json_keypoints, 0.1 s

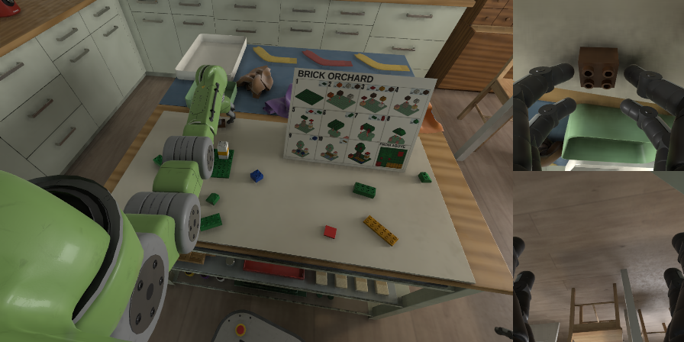R 306 -527 824, 3 -21 -98, 99 12 0, 126, tips 18 -74 147, 18 74 147, -18 74 147, -18 -74 147. L 734 464 894, 36 19 -91, -48 88 0, 44, tips 18 30 146, 18 -30 147, -18 -29 146, -18 30 147. Base. Head 24 52. Camera 103 30 1511, 56 25 -79, 40 -92 0
{"right": {"points": [302.9, -502.5, 941.5, 233.8, -536.3, 824.0, 378.8, -518.2, 824.4], "thumb": [18.4, -73.9, 146.7], "index": [18.4, 73.7, 146.7], "middle": [-18.4, 73.7, 146.7], "ring": [-18.4, -73.7, 146.7]}, "left": {"points": [691.4, 440.7, 1004.1, 718.9, 492.0, 894.4, 749.4, 436.2, 894.4], "thumb": [18.4, 29.9, 146.4], "index": [18.4, -29.7, 146.6], "middle": [-18.4, -29.5, 146.3], "ring": [-18.4, 30.2, 146.6]}, "base": [0.0, 0.0, 0.000], "head": [0.411, 0.909]}

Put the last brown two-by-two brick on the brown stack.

{"right": {"points": [302.9, -502.5, 941.5, 233.7, -536.2, 823.9, 378.7, -518.2, 824.3], "index": [18.4, 73.6, 146.7], "middle": [-18.4, 73.6, 146.7], "ring": [-18.4, -73.6, 146.7]}, "left": {"points": [691.2, 440.5, 1003.3, 718.9, 491.6, 893.7, 749.0, 436.4, 893.6], "thumb": [18.3, 29.3, 146.2], "index": [18.4, -28.4, 146.6], "middle": [-18.4, -28.7, 146.4], "ring": [-18.4, 28.7, 146.6]}, "base": [0.1, 0.1, 0.000], "head": [0.413, 0.909]}
